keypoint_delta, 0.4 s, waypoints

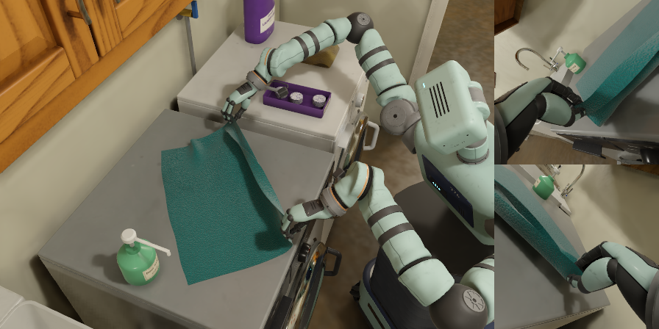R -64 830 985, -26 95 -15, -83 -30 -47, 0, tips 14 37 102, 16 49 105, 4 48 104. L 78 822 577, -26 96 -6, 94 26 22, 0, tips 15 -40 102, 19 -51 106, 4 -43 102. Camera 892, -2 72 69, 100 3 0

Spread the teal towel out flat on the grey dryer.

R525528508517504508517507508t501514494i500487495m500497499 L533540513523504506513506504t501488494i498516494m500500500
